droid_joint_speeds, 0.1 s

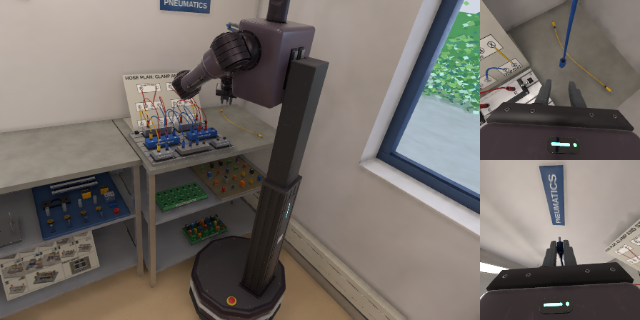R joints -16 31 48 133 -43 -1 -35, 494 -360 1399, 95 29 14, 16 -6 -98, 13. L joints 51 -8 -79 76 -47 -46 79, 411 -281 1035, 30 -50 -82, -86 -51 0, 34. Torso joints 913. Base. Camera -481 1031 1612, 43 -75 -51, -82 -56 14

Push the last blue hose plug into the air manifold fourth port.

[-0.01, -0.01, 0.00, -0.01, 0.00, 0.01, -0.01, 0.94, 0.11, -0.19, -0.06, -0.31, 0.07, 0.15, -0.01, 0.74, 0.002, 0.000, 0.000, 0.00]
